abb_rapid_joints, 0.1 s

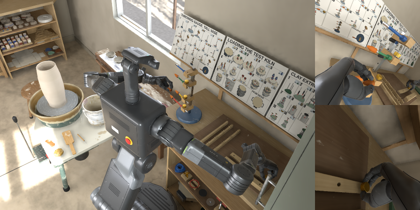R joints 24 80 -49 97 31 -61 60, 386 -587 42, -18 -30 -93, 86 -50 0, 18, tips 15 31 124, 24 65 126, 6 63 125, -10 40 64, -21 39 58. L joints 28 64 -45 104 147 -29 -15, 434 161 206, -13 -94 -31, -97 19 -14, 9, tips 15 -35 125, 24 -57 126, 7 -60 125, -10 -42 57, -22 -41 52. Torso joints 383. Base. Camera -620 -736 1315, 54 51 -67, 69 -73 0
T_ROB_R: MoveAbsJ [24.3,79.8,-49.2,96.8,30.9,-60.9,59.9], vmax, fine, tool0;
T_ROB_R: g_MoveTo 18.0;
T_ROB_R: Set_thumb [15.3,31.0,124.3];
T_ROB_R: Set_index [23.6,65.4,125.7];
T_ROB_R: Set_middle [6.0,62.5,125.1];
T_ROB_R: Set_ring [-9.7,40.2,64.4];
T_ROB_R: Set_little [-21.4,39.0,58.2];
T_ROB_L: MoveAbsJ [28.3,63.8,-44.7,104.4,147.2,-29.1,-14.9], vmax, fine, tool0;
T_ROB_L: g_MoveTo 8.6;
T_ROB_L: Set_thumb [15.4,-34.8,124.6];
T_ROB_L: Set_index [24.4,-57.0,125.6];
T_ROB_L: Set_middle [6.9,-59.8,124.6];
T_ROB_L: Set_ring [-10.0,-42.0,57.4];
T_ROB_L: Set_little [-21.9,-41.5,52.0];
Set_torso [382.6];
Set_base [0.0,0.0,0.0];

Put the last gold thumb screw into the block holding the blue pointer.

T_ROB_R: MoveAbsJ [25.1,81.3,-48.4,98.3,32.7,-62.0,58.9], vmax, fine, tool0;
T_ROB_R: g_MoveTo 3.0;
T_ROB_R: Set_thumb [16.1,43.1,120.8];
T_ROB_R: Set_index [22.7,58.4,124.4];
T_ROB_R: Set_middle [6.0,56.5,123.1];
T_ROB_R: Set_ring [-9.7,40.2,61.4];
T_ROB_R: Set_little [-20.4,40.0,55.2];
T_ROB_L: MoveAbsJ [28.2,63.8,-44.7,104.4,147.2,-29.1,-14.9], vmax, fine, tool0;
T_ROB_L: g_MoveTo 0.0;
T_ROB_L: Set_thumb [17.8,-43.9,122.3];
T_ROB_L: Set_index [22.9,-51.0,123.6];
T_ROB_L: Set_middle [6.7,-57.2,123.5];
T_ROB_L: Set_ring [-10.1,-42.3,58.0];
T_ROB_L: Set_little [-21.4,-41.0,52.4];
